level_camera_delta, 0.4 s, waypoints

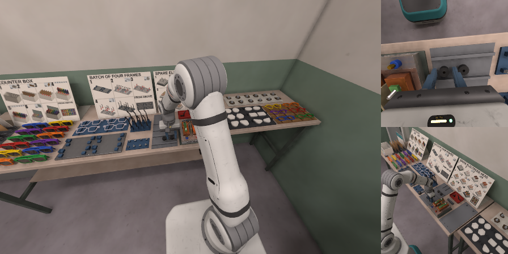R -116 593 518, 0 100 -1, -99 0 -15, 38. Base. Camera 616, 0 70 71, 100 0 0

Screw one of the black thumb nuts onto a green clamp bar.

R501500500500500500479
